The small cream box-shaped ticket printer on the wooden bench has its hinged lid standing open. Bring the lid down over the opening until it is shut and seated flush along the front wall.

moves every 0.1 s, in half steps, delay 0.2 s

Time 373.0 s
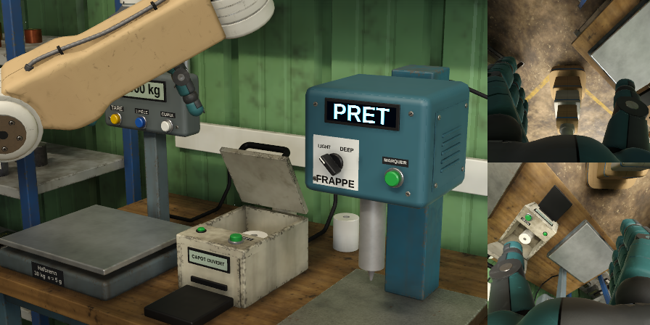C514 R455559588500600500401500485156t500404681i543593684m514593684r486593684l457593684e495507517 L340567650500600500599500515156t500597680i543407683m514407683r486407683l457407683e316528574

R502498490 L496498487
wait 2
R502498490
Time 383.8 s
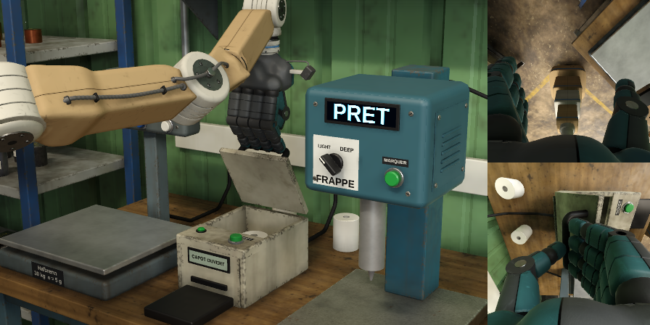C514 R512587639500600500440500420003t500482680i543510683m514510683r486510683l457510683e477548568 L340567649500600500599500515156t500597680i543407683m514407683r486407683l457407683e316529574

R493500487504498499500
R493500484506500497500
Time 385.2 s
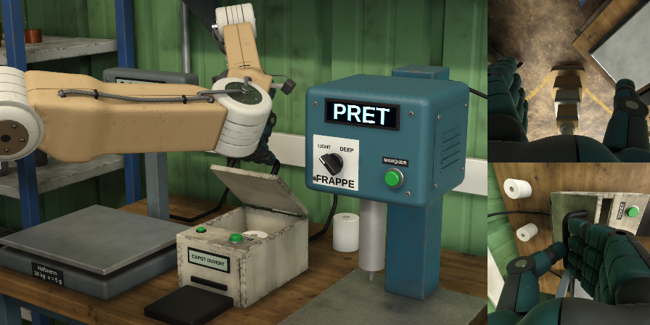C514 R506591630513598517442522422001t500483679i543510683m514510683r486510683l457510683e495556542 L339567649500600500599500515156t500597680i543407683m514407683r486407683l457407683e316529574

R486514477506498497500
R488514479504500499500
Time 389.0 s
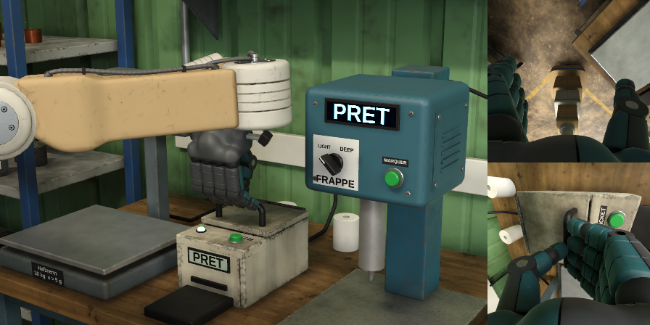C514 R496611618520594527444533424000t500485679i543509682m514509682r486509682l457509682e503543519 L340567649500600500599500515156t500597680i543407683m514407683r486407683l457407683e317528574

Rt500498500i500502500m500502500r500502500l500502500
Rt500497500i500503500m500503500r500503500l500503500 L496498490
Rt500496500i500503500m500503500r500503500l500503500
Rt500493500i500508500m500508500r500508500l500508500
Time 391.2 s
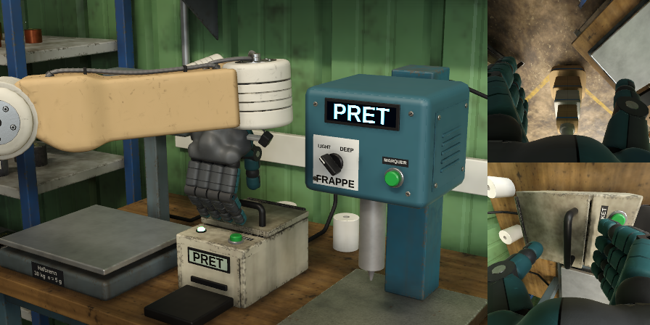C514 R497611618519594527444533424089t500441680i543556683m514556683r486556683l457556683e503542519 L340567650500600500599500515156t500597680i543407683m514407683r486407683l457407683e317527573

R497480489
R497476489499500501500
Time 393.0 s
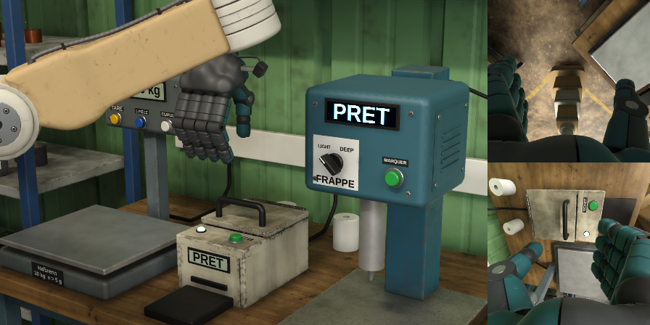C514 R491579613511598515441518421089t500441680i543556683m514556683r486556683l457556683e497513520 L340567650500600500599500515156t500597680i543407683m514407683r486407683l457407683e317527573

R495472477497500503500
R495476480
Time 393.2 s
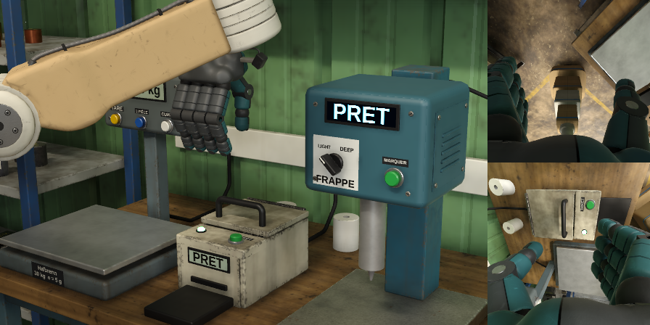C514 R491575612510599513441517421089t500441680i543556683m514556683r486556683l457556683e496512520 L340567650500600500599500515156t500597680i543407683m514407683r486407683l457407683e317527573

R497484483
R500490483
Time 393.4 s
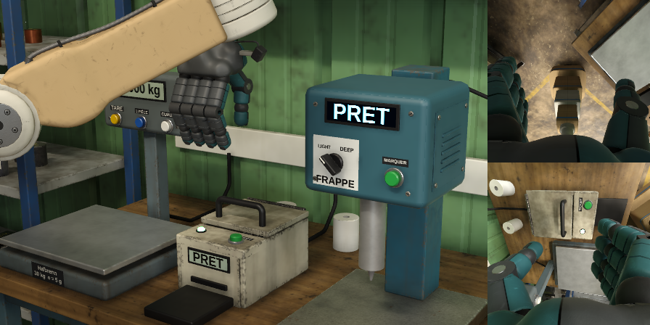C514 R490572611509599512441515421089t500441680i543556683m514556683r486556683l457556683e495508519 L340567650500600500599500515156t500597680i543407683m514407683r486407683l457407683e317527573

hold
hold
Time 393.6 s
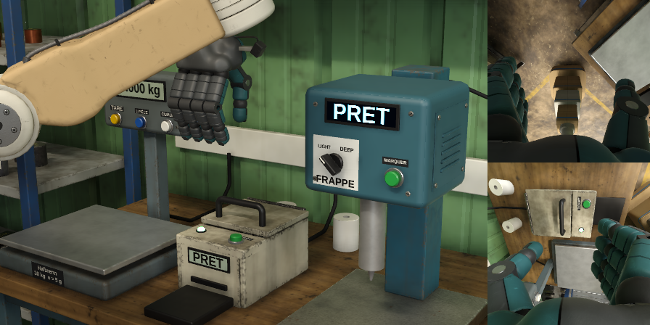C514 R490571610509599512441515421089t500441680i543556683m514556683r486556683l457556683e494508519 L340567650500600500599500515156t500597680i543407683m514407683r486407683l457407683e317527573

hold
R497498486500500500500
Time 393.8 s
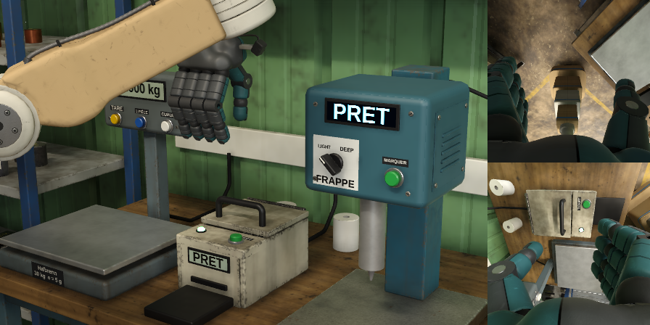C514 R490570610509599512441515421089t500441680i543556683m514556683r486556683l457556683e495508519 L340567650500600500599500515156t500597680i543407683m514407683r486407683l457407683e317527573

hold
hold
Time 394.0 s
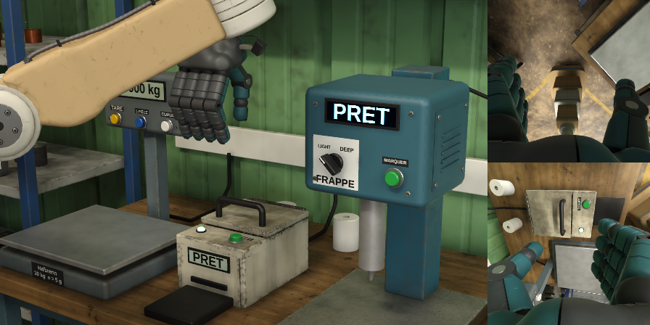C514 R490570610509599512441515421089t500441680i543556683m514556683r486556683l457556683e495508519 L340567650500600500599500515156t500597680i543407683m514407683r486407683l457407683e317527573

hold
hold
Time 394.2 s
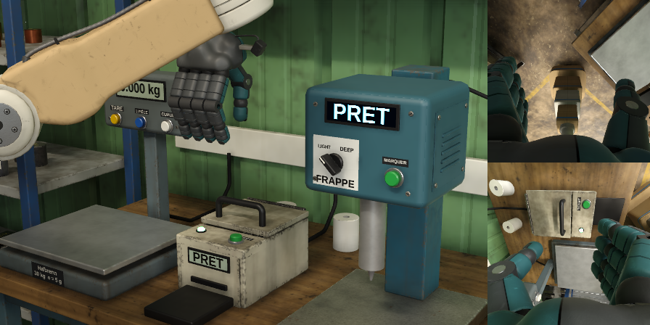C514 R490570610509599511441515421089t500441680i543556683m514556683r486556683l457556683e494506519 L340567650500600500599500515156t500597680i543407683m514407683r486407683l457407683e317527573

hold
hold
R499496484
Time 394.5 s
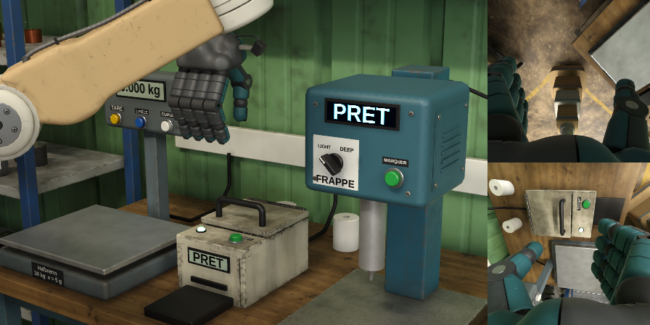C514 R490571610509599511441515421089t500441680i543556683m514556683r486556683l457556683e494506519 L340567650500600500599500515156t500597680i543407683m514407683r486407683l457407683e317527574

hold
hold
hold
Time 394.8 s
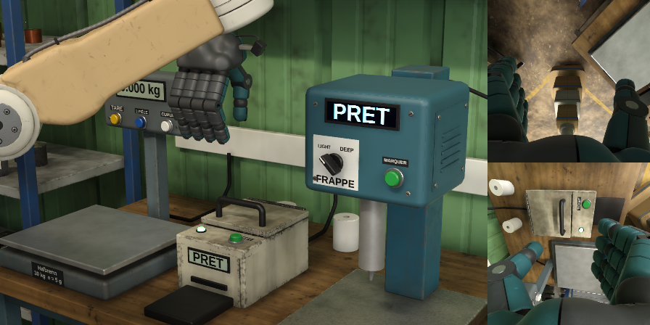C514 R490570610509599511441515421089t500441680i543556683m514556683r486556683l457556683e494506519 L340567650500600500599500515156t500597680i543407683m514407683r486407683l457407683e317527574

hold
hold
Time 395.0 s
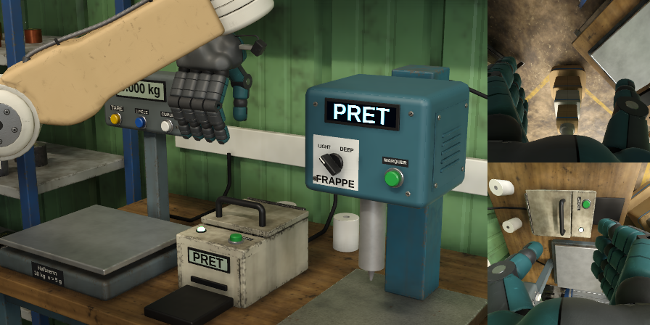C514 R490570610509599511441515421089t500441680i543556683m514556683r486556683l457556683e494507519 L340567650500600500599500515156t500597680i543407683m514407683r486407683l457407683e317527574

hold
hold
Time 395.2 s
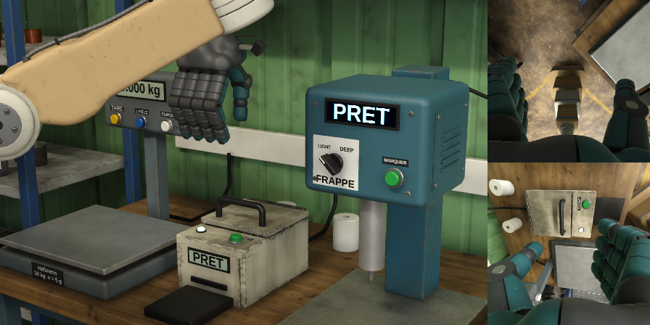C514 R490570610509599511441515421089t500441680i543556683m514556683r486556683l457556683e494507519 L340567650500600500599500515156t500597680i543407683m514407683r486407683l457407683e317527574

hold
hold
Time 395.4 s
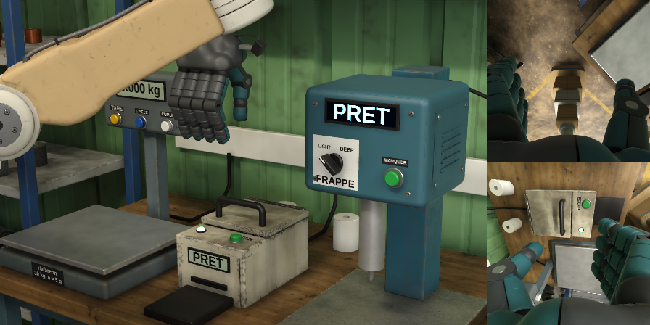C514 R490570610509599511441515421089t500441680i543556683m514556683r486556683l457556683e494507519 L340567650500600500599500515156t500597680i543407683m514407683r486407683l457407683e317527574

hold
hold
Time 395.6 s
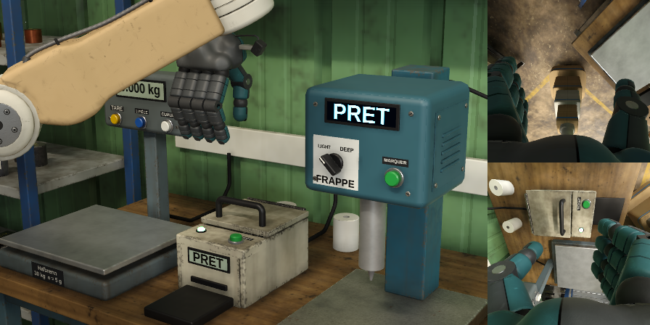C514 R490570610509599511441515421089t500441680i543556683m514556683r486556683l457556683e494507519 L340567650500600500599500515156t500597680i543407683m514407683r486407683l457407683e317527574

done
